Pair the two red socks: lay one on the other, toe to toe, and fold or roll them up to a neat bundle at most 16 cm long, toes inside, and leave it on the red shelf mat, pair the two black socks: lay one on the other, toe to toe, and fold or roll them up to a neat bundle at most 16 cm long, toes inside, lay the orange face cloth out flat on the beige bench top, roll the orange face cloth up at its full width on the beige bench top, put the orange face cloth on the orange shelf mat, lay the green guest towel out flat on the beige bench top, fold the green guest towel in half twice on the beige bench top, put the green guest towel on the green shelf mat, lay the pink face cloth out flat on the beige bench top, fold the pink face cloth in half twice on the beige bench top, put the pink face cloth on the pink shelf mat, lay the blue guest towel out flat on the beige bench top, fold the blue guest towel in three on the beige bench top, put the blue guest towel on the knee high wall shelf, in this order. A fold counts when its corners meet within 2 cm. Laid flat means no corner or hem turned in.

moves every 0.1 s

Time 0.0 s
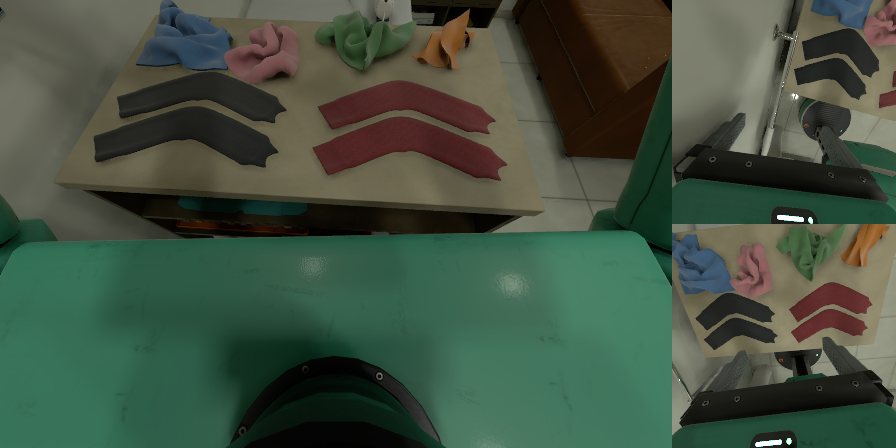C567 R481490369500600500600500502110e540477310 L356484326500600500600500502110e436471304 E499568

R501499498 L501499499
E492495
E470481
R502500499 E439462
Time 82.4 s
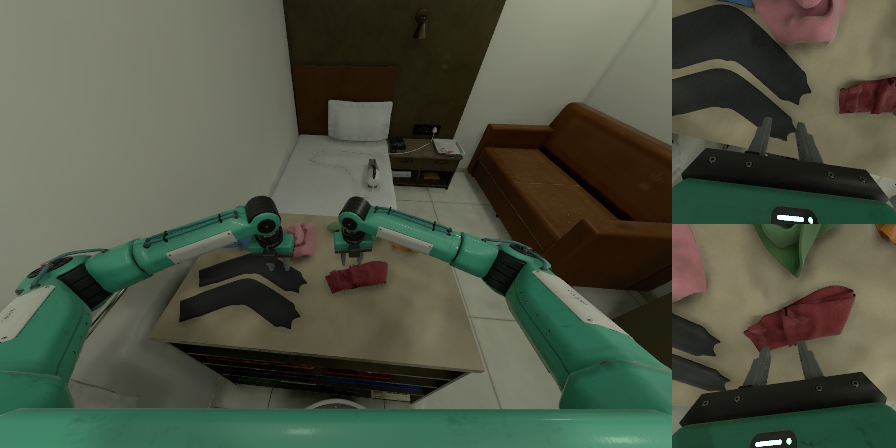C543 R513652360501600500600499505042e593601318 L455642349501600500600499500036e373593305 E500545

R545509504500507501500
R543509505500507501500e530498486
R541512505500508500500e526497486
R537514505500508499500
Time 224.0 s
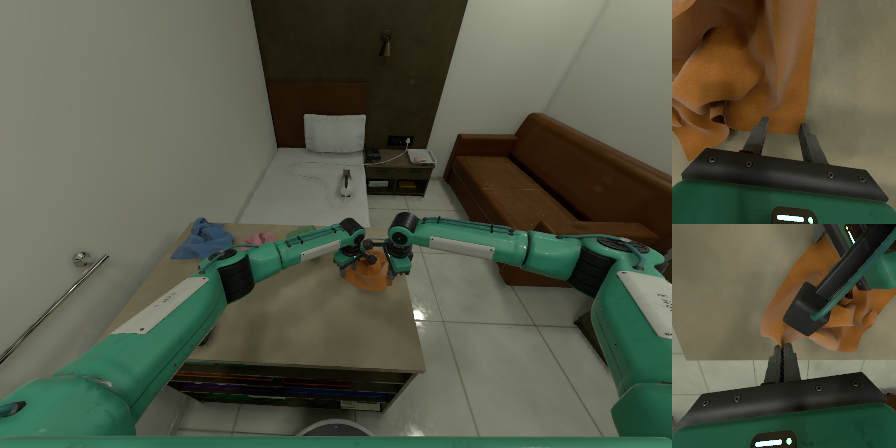C540 R542655360500600500487500599003e619579311 L509677380499600500420499439045e437602324 E500542

hold
hold
hold
hold
L499502498500500500492
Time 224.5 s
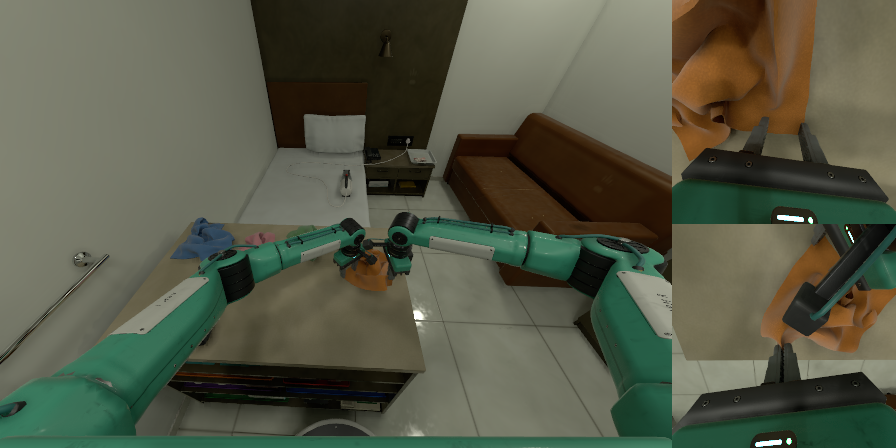C540 R542655361500600500487500599003e619579312 L509677380499600500420500439044e437602325 E500542

hold
hold
hold
L499502499500500500495
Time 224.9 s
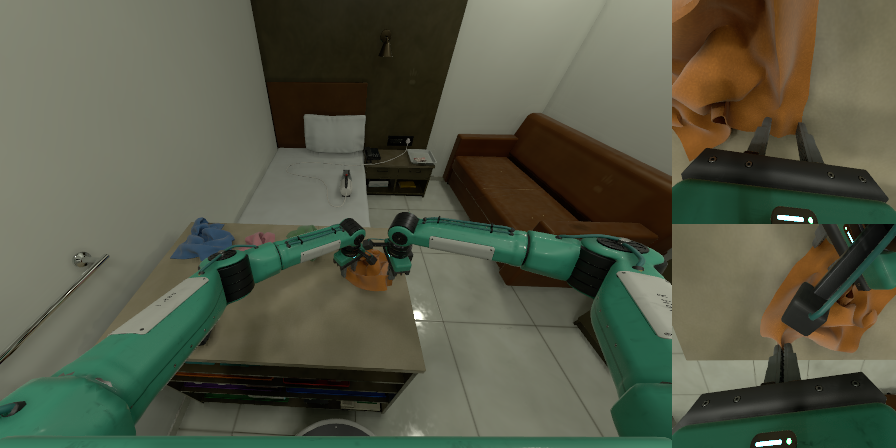C540 R542655361500600500487500599003e619579312 L509677380500600501420500439032e436602325 E500542

hold
L499502498500500500494
hold
hold
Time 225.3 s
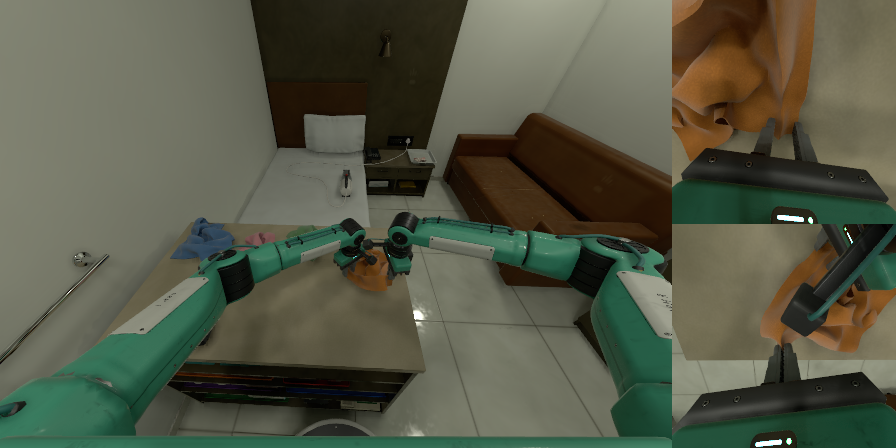C540 R542655361500600500487500599003e619579312 L509677380500600501420500440026e436602325 E500542

L498502499499500500494
hold
hold
hold
L498502498500500500495
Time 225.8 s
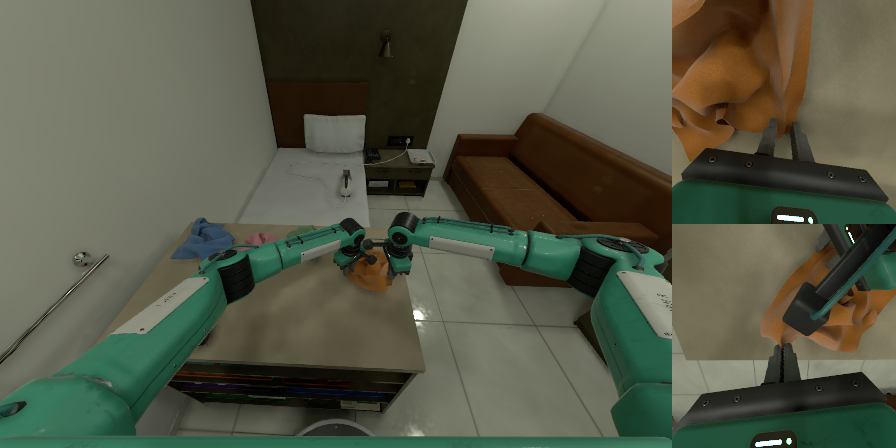C540 R542655361500600500487500599003e619579312 L509677380500600500420500440021e437602325 E500542

hold
hold
hold
L499502499500500500494
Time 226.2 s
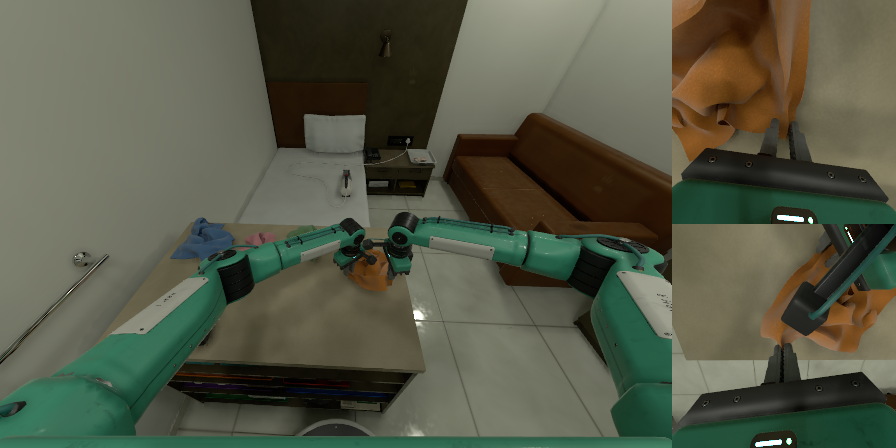C540 R542655361500600500487500599003e619579312 L509677380500600500420500440010e436602325 E500542

hold
hold
hold
L498502498500499500497
hold
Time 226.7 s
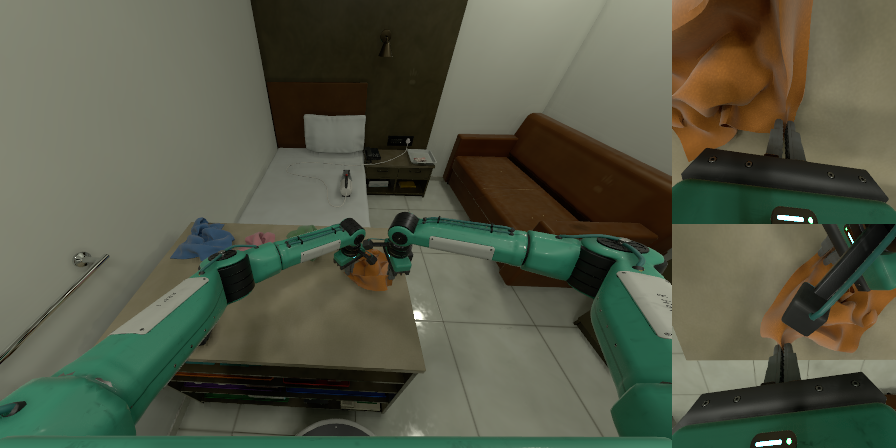C540 R542655361500600500487500599003e619579312 L509677380500600501420500440005e436602325 E500542

hold
hold
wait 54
R498495500500500501500 L494489498498495499500e495494503
R498490501500501503500 L489476497497491498500
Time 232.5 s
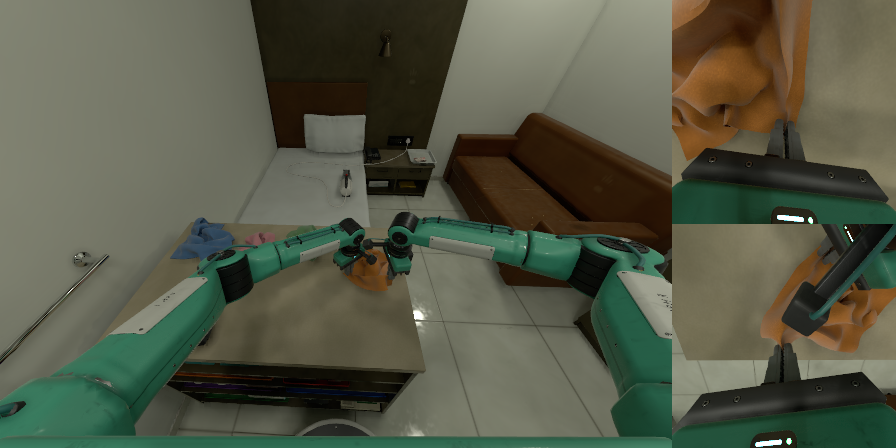C540 R542654361499600500487500599003e619579312 L508676380500600499422500437004e435602325 E500542

R497487501499501504500 L487467498497489497495
R497486500499501504500 L488467497497488497500
R497486501500502504500 L487466497497488498500
R496485502500502504500 L486467497497488498500
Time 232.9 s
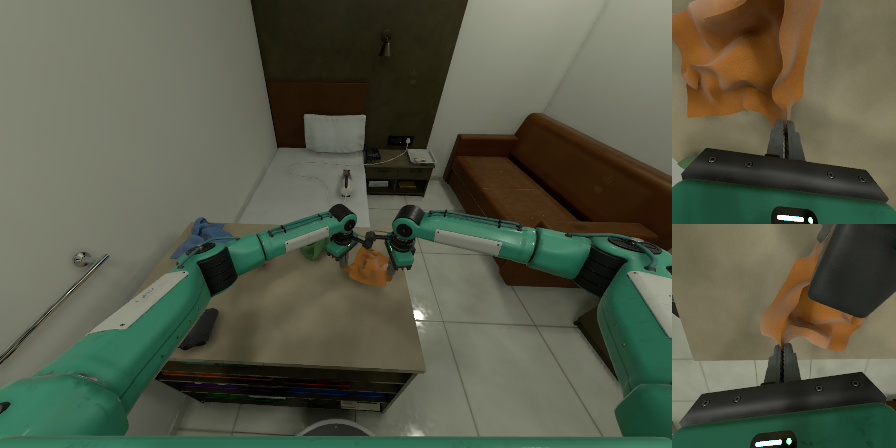C540 R541650361494600499489500599003e621578310 L504664379505600496432500426004e426598326 E500542

R494481504500502503500 L485467496498488497500
R492478505500503503500 L483466495498487497500
R491475506500503503500 L481465494498487497500e475489500
R491473506500503503500 L480465494499487497500
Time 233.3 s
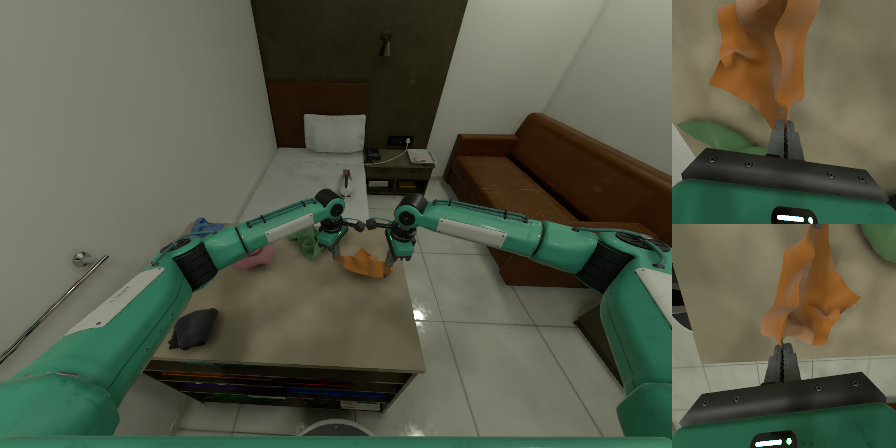C540 R539640364488599500494500600003e621575311 L497647377510599495450500414003e415594326 E500542

R490473506500503503500 L480465494499487498500
R490473506500503503500 L480465494498487498500
R490474506500502503500 L481465494498487497500
R490473506500502503500e493489507 L482466494498487497500
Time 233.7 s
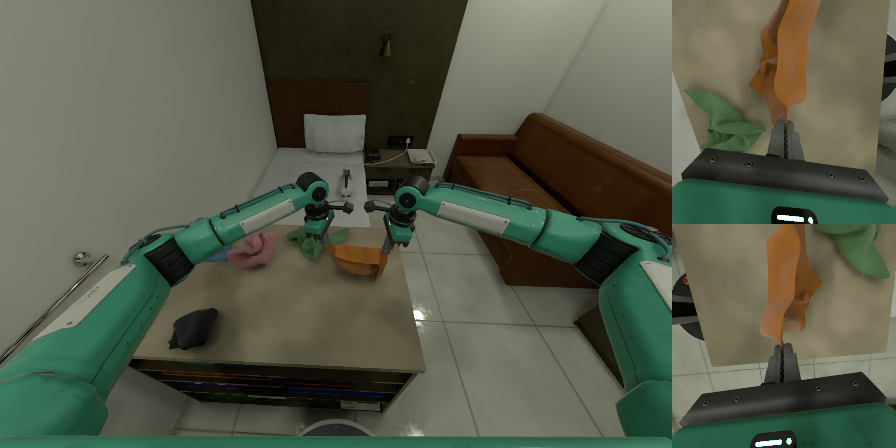C540 R535629367484599500498500600003e620572313 L488632375515599495468500405003e404590325 E500542

R490473505500503502500 L484467494499488498500
R491473504500503501500 L487467495499490498500
R492473503500502501500 L487469495499491499500
R492472503500502502500 L488468496500491499500
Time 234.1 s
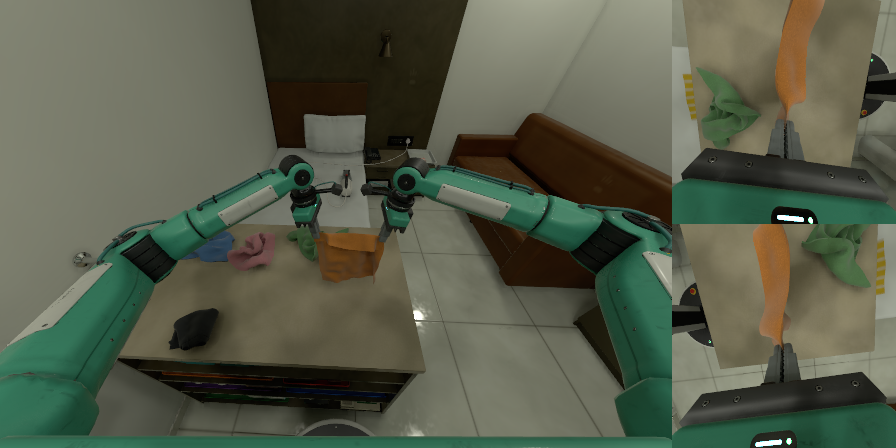C540 R531618369482598500501500600003e618567315 L482619374518598497483500401003e397586324 E500542

R492472503500502502500 L488468495500491499500
R492474503500502502500 L489471495500491498500
R494484502 L493482497
R498494500500501500500 L497494498
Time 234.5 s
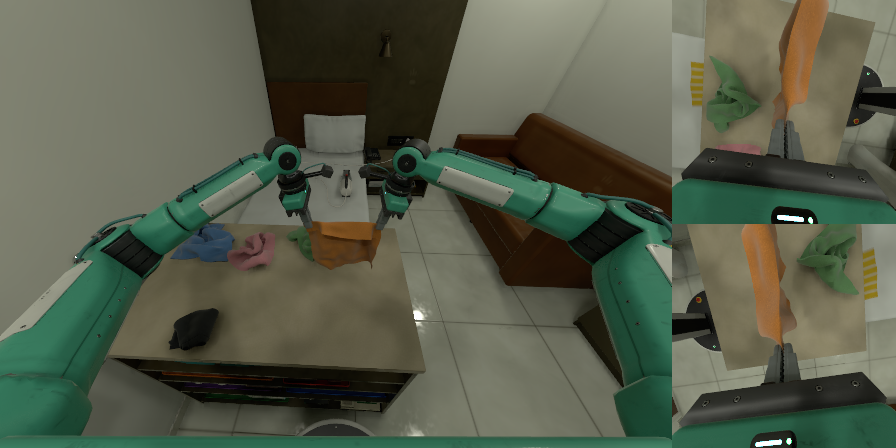C540 R528608371479598501504500600003e616564317 L478608372521598499495500400003e393582323 E500542

L500499499
hold
hold
hold
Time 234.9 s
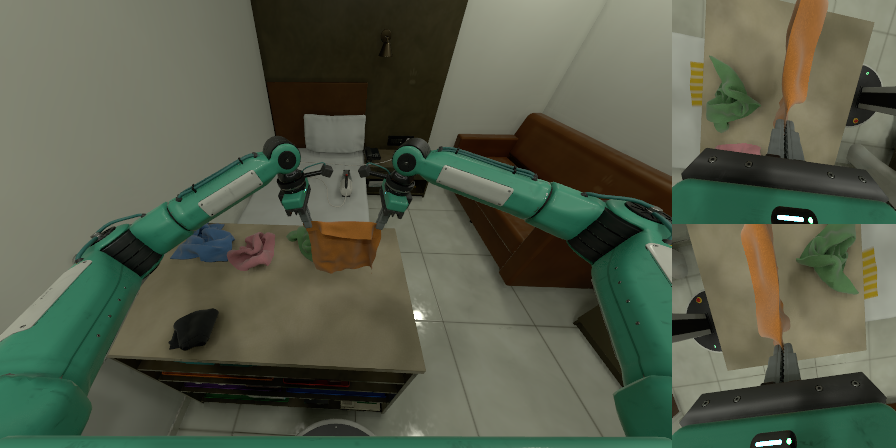C540 R528608371479598501505500600003e615564317 L478608372520598499495500400003e393582323 E500542

hold
R499499498
hold
hold
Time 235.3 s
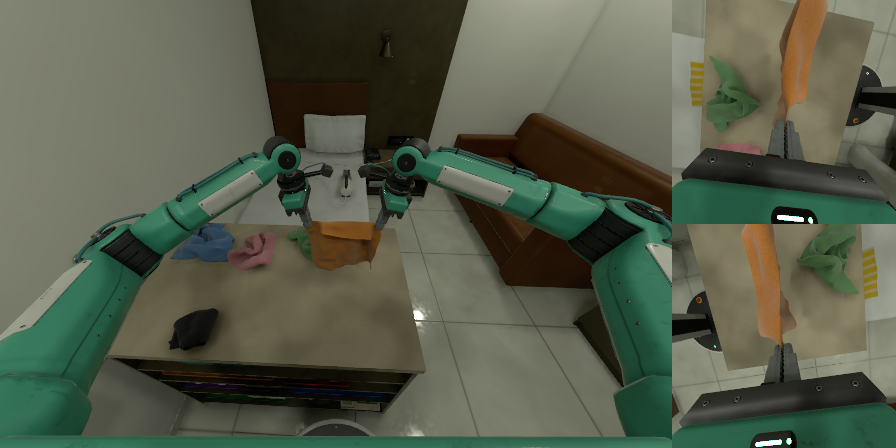C540 R528608371479598501505500600003e616564317 L478608372521598499495500400003e393582323 E500542

R500499499 L500499499500499500500
hold
hold
hold
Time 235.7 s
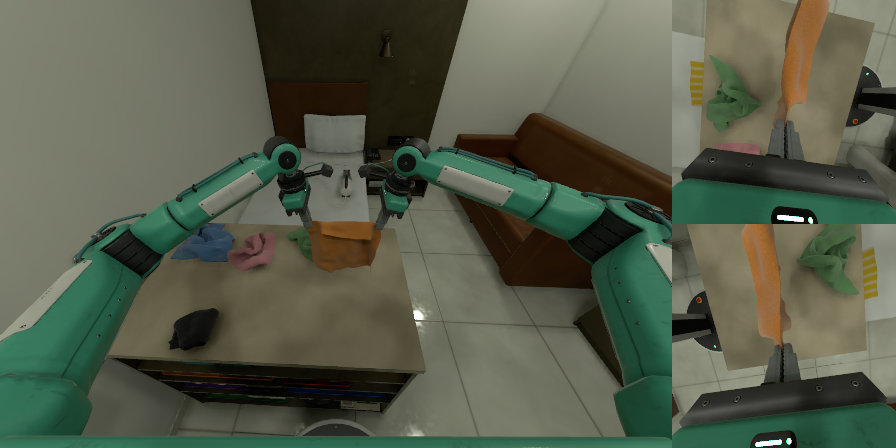C540 R528608371479598501505500600003e615564317 L478608372520598499495500400003e393582323 E500542

hold
hold
hold
hold
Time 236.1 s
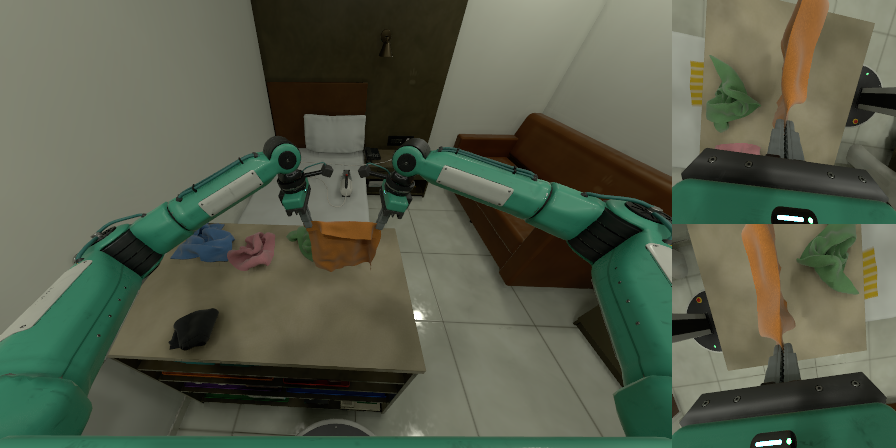C540 R528608371479598501505500600003e615564317 L478608372521598499495500400003e393582323 E500542

hold
hold
hold
hold
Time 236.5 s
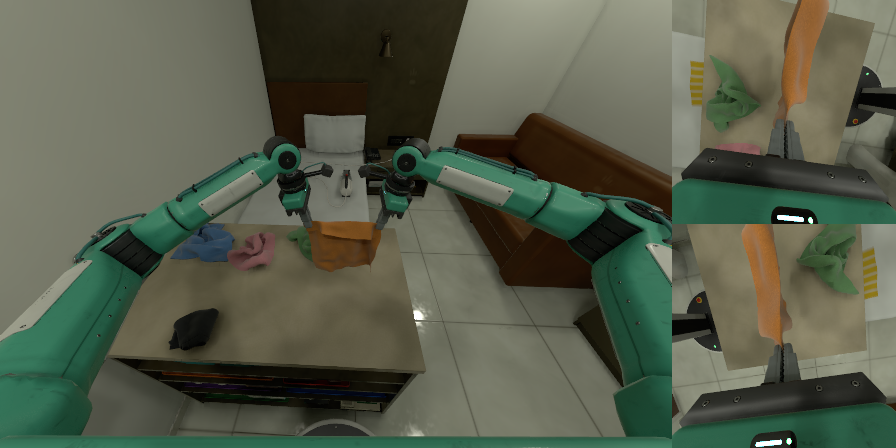C540 R528608371479598501505500600003e616564317 L478608372520598499495500400003e393582323 E500542

hold
hold
hold
hold
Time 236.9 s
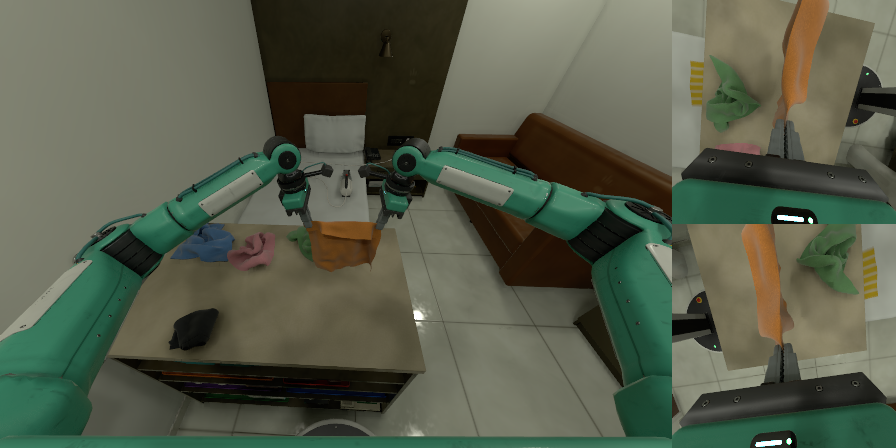C540 R528608371479598501505500600003e616564317 L478608372521598499495500400003e393582323 E500542

hold
hold
hold
hold
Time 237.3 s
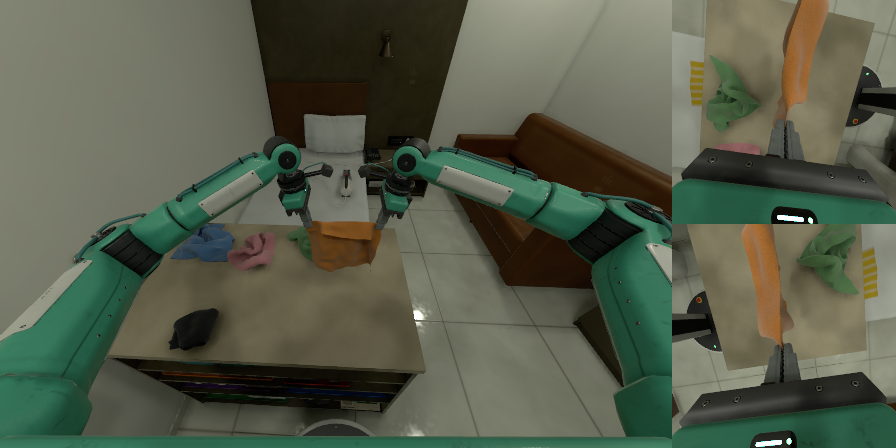C540 R528608371479598501505500600003e616564317 L478608372521598499495500400003e393582323 E500542

hold
hold
hold
R501499499 L498499499
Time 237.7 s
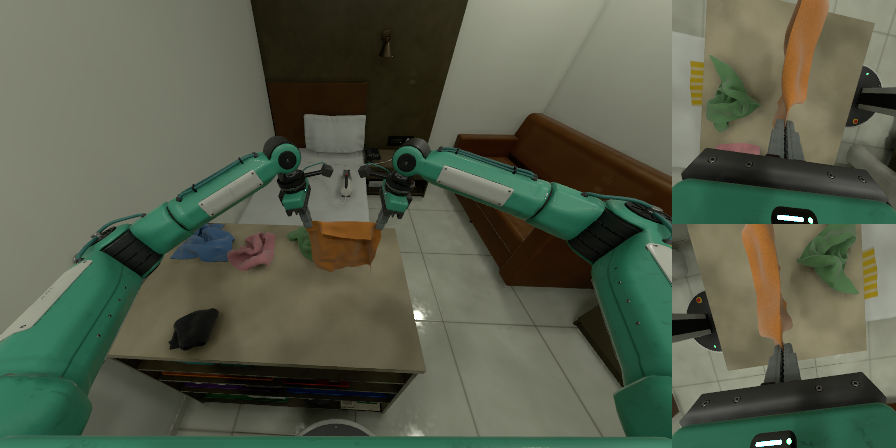C540 R528608371479598501505500600003e616564317 L478608372520598499495500400003e393582323 E500542

R503499499 L496499499
R505499499 L495499499
R505499498 L495499499
R505499498 L495499500
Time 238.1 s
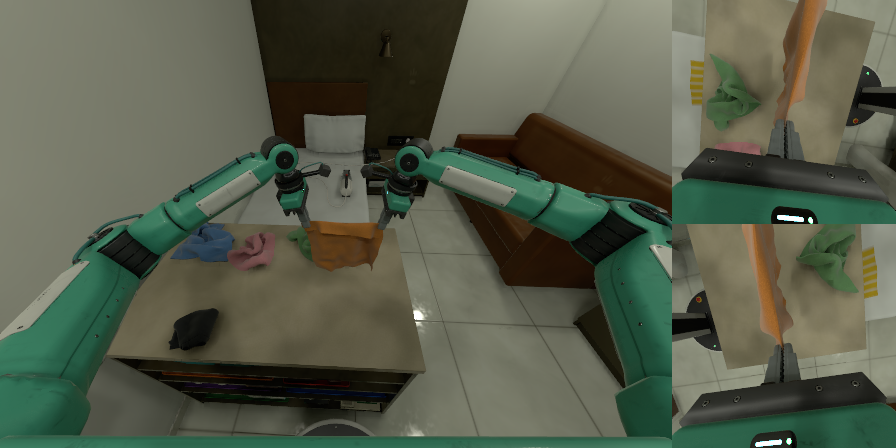C540 R529608371479598501505500600003e617564316 L477608372521598499495500400003e392582322 E500542

R505499499 L494499500
hold
hold
hold
